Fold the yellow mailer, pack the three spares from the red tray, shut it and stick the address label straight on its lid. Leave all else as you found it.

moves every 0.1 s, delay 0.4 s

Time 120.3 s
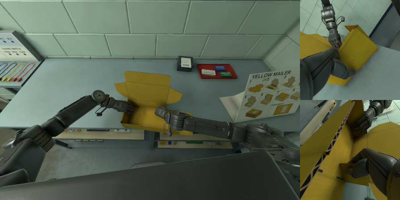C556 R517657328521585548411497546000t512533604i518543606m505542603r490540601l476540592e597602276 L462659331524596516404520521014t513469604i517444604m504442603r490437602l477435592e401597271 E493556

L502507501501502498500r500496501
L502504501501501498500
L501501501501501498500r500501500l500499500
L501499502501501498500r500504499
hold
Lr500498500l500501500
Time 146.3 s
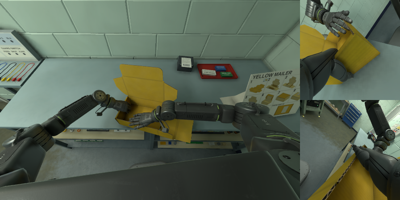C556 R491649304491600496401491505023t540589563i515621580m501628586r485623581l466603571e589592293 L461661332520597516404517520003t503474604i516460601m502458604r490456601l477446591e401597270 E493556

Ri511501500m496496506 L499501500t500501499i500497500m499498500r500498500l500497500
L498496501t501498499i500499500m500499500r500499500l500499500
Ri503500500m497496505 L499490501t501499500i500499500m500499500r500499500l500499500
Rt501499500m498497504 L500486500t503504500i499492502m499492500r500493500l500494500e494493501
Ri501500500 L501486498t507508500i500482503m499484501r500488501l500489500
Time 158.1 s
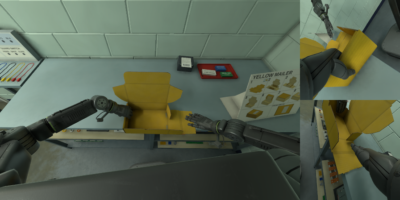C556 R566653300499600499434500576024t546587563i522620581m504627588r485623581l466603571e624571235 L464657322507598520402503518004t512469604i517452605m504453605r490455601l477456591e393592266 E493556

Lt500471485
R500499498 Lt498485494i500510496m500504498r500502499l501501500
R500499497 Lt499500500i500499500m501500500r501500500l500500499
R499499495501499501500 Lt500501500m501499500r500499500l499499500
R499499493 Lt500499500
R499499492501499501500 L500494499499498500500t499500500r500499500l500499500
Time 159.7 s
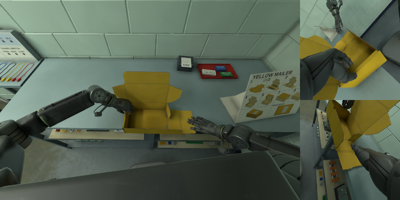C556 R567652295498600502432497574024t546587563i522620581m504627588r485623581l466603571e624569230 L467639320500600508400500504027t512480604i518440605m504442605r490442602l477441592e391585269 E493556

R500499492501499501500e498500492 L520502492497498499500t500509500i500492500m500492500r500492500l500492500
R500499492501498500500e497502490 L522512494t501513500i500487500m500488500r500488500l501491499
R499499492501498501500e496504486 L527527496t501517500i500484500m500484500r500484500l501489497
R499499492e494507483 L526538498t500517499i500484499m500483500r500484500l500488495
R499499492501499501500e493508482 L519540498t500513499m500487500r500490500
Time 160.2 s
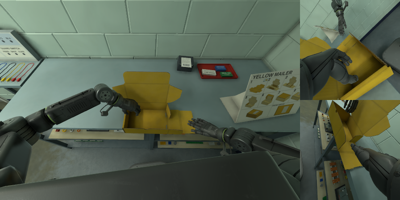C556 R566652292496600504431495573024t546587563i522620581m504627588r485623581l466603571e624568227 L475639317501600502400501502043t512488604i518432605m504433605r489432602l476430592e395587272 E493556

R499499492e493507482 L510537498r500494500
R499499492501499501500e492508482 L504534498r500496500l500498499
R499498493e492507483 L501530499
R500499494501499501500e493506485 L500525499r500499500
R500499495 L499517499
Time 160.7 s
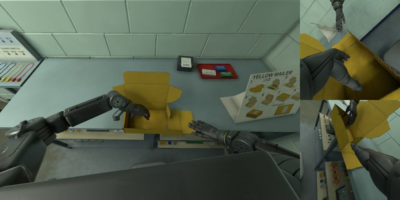C556 R566651289495600505430493571024t546587563i522620581m504627588r485623581l466603571e621570219 L485653316502600500400502502081t513510603i518411604m504411606r489412602l477415587e404595274 E493556

L499509499500500500500
hold
hold
hold
Lm499500501
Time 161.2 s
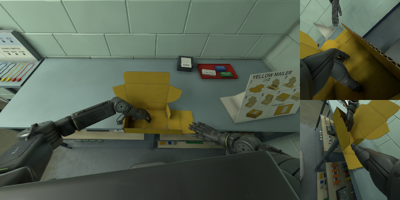C556 R566651287493600506429491570024t546587563i522620581m504627588r485623581l466603571e619572215 L485662317503600501400503501081t512511603i518411604m504410605r489410602l477414587e407598274 E493556

Lt500498500
R499499502
Lt501498501
Lm499500502
Lt501497501
hold
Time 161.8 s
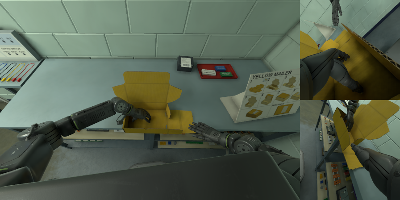C556 R566651287493600506429491570024t546587563i522620581m504627588r485623581l466603571e619572215 L485662317503600501400503501081t512512602i518411604m504410604r489410602l477414587e407598274 E493556

hold
R498509490501502501500e490508483 Lt501496501
R496519479502503502500e483512472
R494529466504505503500e472516459 Lt501495501
R491532461504506503500e463518452
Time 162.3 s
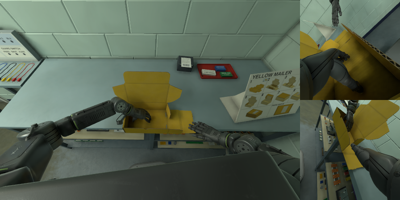C556 R566651288493600506429491570024t546587563i522620581m504627588r485623581l466603571e619573215 L485662317503600501400503502081t512511603i518411604m503410605r489410602l477414587e407598274 E493556

R479525468503507502500e450527450 Lt501494501
R466515480501507501500e440534453 Lt501496501
R456508490499508500500 Lt501496500
R455504496498508499500
R468502509
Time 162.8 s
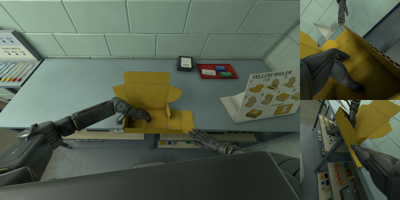C556 R564661277490599511434486574024t546587563i522620581m504627588r485623581l466603571e606580199 L485662317503600501400503502081t513510603i518411604m503410605r489410602l477414587e407598274 E493556

R484500523498502500500
R495497535495498501500 Lt502497501m499502502
R499494542492495503500 Lm500503502
R498491541487491504500r500499500
R496489536484489505500e525527559 Lm500503501
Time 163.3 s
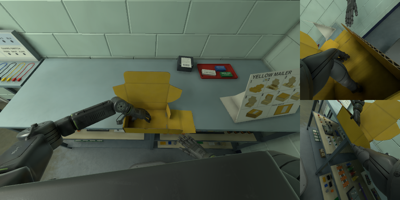C556 R548664276492599511442487580024t546587563i522620581m504627588r485623581l466603571e583594188 L486661317503600501400503502081t512509602i518411604m503408605r489410602l477414587e407598275 E493556

R494487530482487505500m499503496r500499500 Lt502496501
R492487526482486504500m498503496
R491486523482485503500m498504495e528507567
R490487520481485502500e532497571
R490487518481485502500m500503496r500500501e530490573
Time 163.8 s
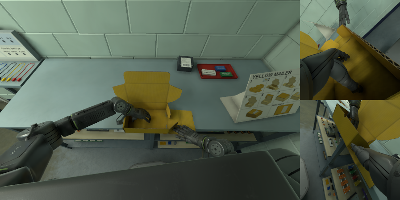C556 R546661289488599494434496575023t546587563i522620581m505626590r485622581l466603571e590607209 L485661317503600501400503502081t513511602i518411604m504410605r489410602l477414587e407598274 E493556

R488488517482485501500i501502497m501500499e522488572 Lm499503501
R484488514483484499500e512490569
R480488510484483498500e502492565
R477489504486485497500m500501499e496495554
R476491498489488497500i502501500m500504495e492497540
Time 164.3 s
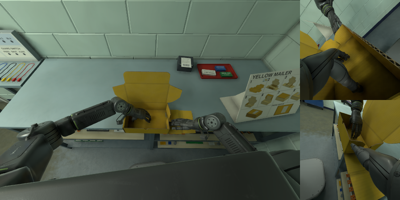C556 R542655297489593464419513557023t546587563i522619583m503627588r485622581l466603571e602607239 L485662317503600501400503502081t513511602i518411604m504410605r489410602l477414587e407598274 E493556

R483495496494493498500e494499523 Lm498504502
Ri502501499
Ri501500500
Ri501498502 Lt501496501
Ri501498502
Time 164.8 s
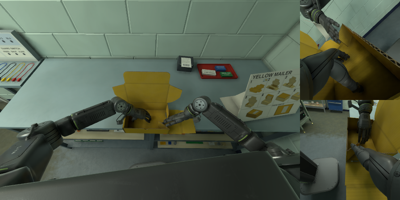C556 R533651299504583444409527533024t546587563i522621581m504626589r485621582l466603571e601605261 L485662317503600501400503502081t513511602i518411604m504410605r489410602l477414587e407598274 E493556

Ri501501497 Lm498504502
R500500499i501503495
R500498499i501504494 Lt500496501
R500491499i501503495e505493505
R500481500i501503495e511485510 Lt500495501
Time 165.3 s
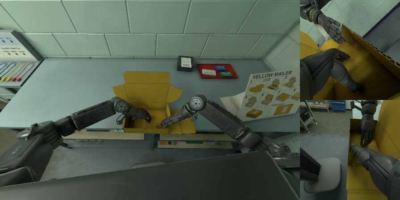C556 R533650299504583444409526532022t546587563i522619584m504626589r485621582l466603571e601605261 L485662317503600501400503502081t513511602i518411604m504410605r489410602l477414587e407598274 E493556

R500470500i501502495e516476516 Lm498504502
R500463500501500500500i501502495e520470517
R505470499506502498500i501502496e524466510
R509482497512505497500i500500499e527464499 Lm498505503
R513491496516507496500
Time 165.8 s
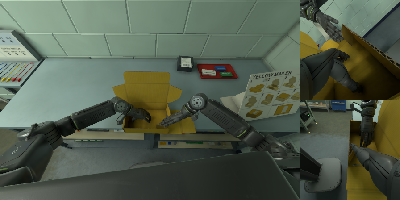C556 R533643298504583444409527532023t546587563i523621582m503626589r485621582l466603571e604600264 L485662317503600501400503502081t513510603i518411604m503410605r489410602l477414587e407598274 E493556

R514494495518508495500i499500500 Lm498505502
R514495495518508495500i500500499
R514496495519507495500
R513496495519507495500i500500499
R513496495518507495500i500500499 Lm499505502
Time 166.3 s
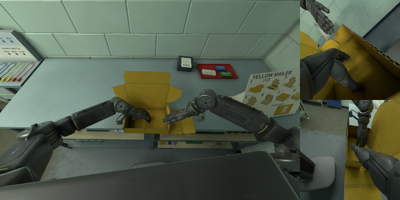C556 R536637298505591459413525543023t546587563i522619584m504626589r485621582l466603571e615586264 L485662317504600501400504502081t513510603i518411604m503410606r489410602l477414587e407598274 E493556

R511496495516506495500
R509497496513505496500i500504495
R505498498508503498500
Lm499506501
hold
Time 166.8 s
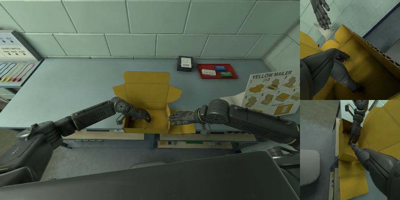C556 R542636296509598484421517558021t546587563i522616587m504626589r485621582l466603571e622574257 L485662317503600501400503502081t513510602i518411604m503410606r489410602l477414587e407598274 E493556

hold
hold
hold
hold
R500500500
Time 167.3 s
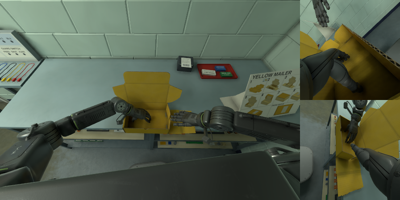C556 R544635296511599491422514562022t546587563i522618584m504626589r485621582l466603571e623571256 L485662317503600501400503502081t513511602i518411604m503410605r489410602l477414587e407598274 E493556

hold
Lm499506502
hold
hold
hold
hold
hold
Lm499506503
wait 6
Lm499506501
hold
hold
hold
hold
Lm499507502
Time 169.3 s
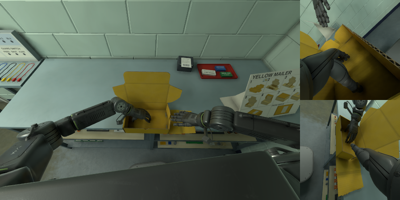C556 R544635296511599491422514562022t546587563i522618584m504626589r485621582l466603571e623571256 L485662317503600501400503502081t513511602i518411604m503410605r489410602l477414587e407598274 E493556

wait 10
Lm499507503
hold
hold
Lm499507502
hold
hold
hold
hold
hold
hold
hold
hold
hold
Lm499507501
hold
hold
hold
Lm499507502
hold
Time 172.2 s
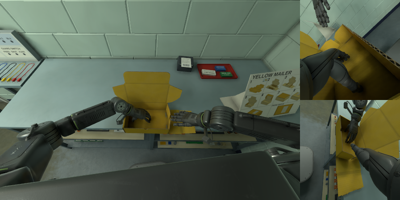C556 R544635296511599491422514562022t546587563i522618584m504626589r485621582l466603571e623571256 L485662317503600501400503502081t513511602i518411604m503410605r489410602l477414587e407598274 E493556

hold
hold
hold
hold
Lm499507503
hold
hold
hold
hold
hold
Lm499507502
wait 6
Lm499507501
hold
hold
hold
hold
Lm499507502
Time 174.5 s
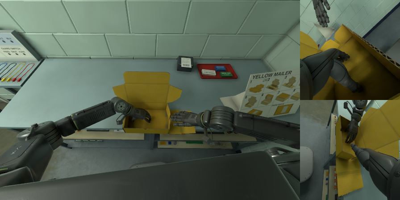C556 R544635296511599491422514562022t546587563i522618584m504626589r485621582l466603571e623571256 L485662317503600501400503502081t513511602i518411604m503410605r489410602l477414587e407598274 E493556

hold
hold
hold
Lm499507503
hold
Lt500495501
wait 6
Lm499507502
hold
hold
Lm499507501
hold
hold
hold
hold
hold
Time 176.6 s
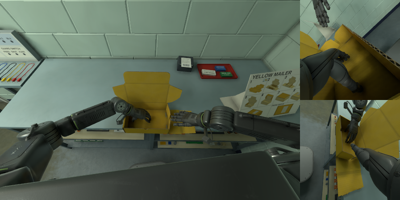C556 R544635296511599491422514562022t546587563i522618584m504626589r485621582l466603571e623571256 L485662317503600501400503502081t513511602i518411604m503410605r489410602l477414587e407598274 E493556

hold
Lm500507502
hold
Lm500507503
hold
hold
hold
Lm499508502
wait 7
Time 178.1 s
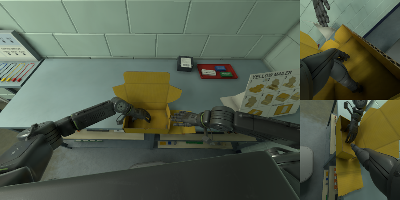C556 R544635296511599491422514562022t546587563i522618584m504626589r485621582l466603571e623571256 L485662317503600501400503502081t513511602i518411604m503410605r489410602l477414587e407598274 E493556

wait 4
Lt499495501
hold
Lm499507501
hold
hold
R497500502498496500500
R493501505496491501500
R489501508494486502500
R486501511492482502500 Lt500495501m499507502
R485501511491480503500
R484501512490478503500 Lm499507503
R483503511490478503500 L498509500
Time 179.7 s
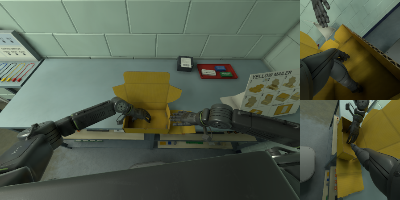C556 R541635298511599487416516552022t546587563i522618584m504626589r485621582l466603571e621575257 L485662317503600501400503502081t512511602i518411604m503410605r489410602l477414587e407598274 E493556

R482506510490479503500
R481516507492483503500e477522524
R482526504494488502500e480518519 Lm499508502
R484533500497493501500 L499510499
R487533495
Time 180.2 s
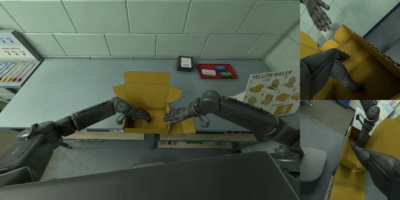C556 R535637302513597477404518523022t546587563i522618584m504626589r485621582l466603571e613587267 L485662317503600501400503502081t513510602i518411604m503410605r489410602l477414587e407598274 E493556

R492523490
R496512488
R498504488
R499501490 Lt499495501
Ri501502497
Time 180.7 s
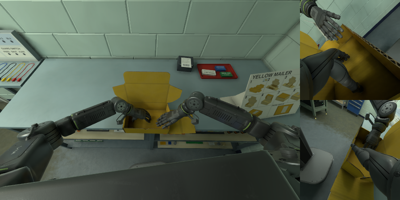C556 R529648301514595473402517511022t546587563i522618584m504626589r485621582l466603571e606594271 L486662317503600501400503502081t513511602i518411604m504410605r489410602l477414587e407598274 E493556

Ri502502497
Ri502503496
R500500500i503503496
Ri503503495
Ri503503495
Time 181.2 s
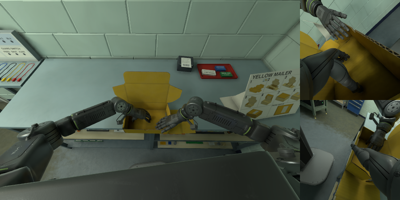C556 R529649297513595474402517511023t546587563i521619584m504626589r485621582l466603571e607594269 L486662317503600501400503502081t513511602i518411604m504410605r489410602l477414587e407598274 E493556

Ri503503495
Ri503503495
Ri503502494 Lm498507502
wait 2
Ri501501497 Lt499495501
Ri501501498
Ri501501499
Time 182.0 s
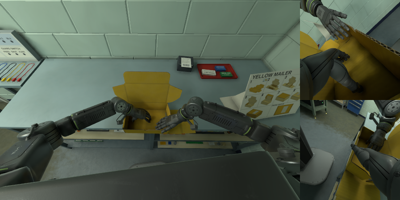C556 R529649297513595473402517511024t546587563i523621581m504627589r485621582l466603571e607594269 L486662317503600501400503502081t513511602i518411604m503410605r489410602l477414587e407598274 E493556

hold
Ri500500501
hold
Ri500500502
hold
Ri500499502
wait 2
Ri500499502 Lm499506503
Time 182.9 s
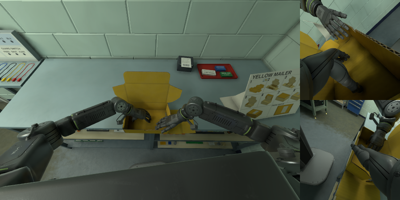C556 R529649297513596474402517511025t546587563i523622578m504627589r485621582l466603571e607594269 L486662317503600501400503502081t513511602i518411604m503410605r489410602l477414587e407598274 E493556

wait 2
Ri500498503
hold
Ri500498503
Ri500499502 Lm499506502
Ri500499501
Ri500499501
Rm500500499 Lm499506501
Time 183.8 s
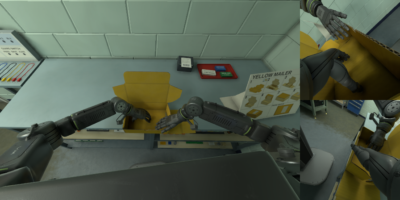C556 R529649297513596474402517511024t546587563i522621581m504627588r485621582l466603571e607594269 L486662317504600501400504502081t513510602i518411604m503410606r489410602l477414587e407598274 E493556

hold
Ri501501499
Rm500501499
Ri502501498m500504495
Ri502501498
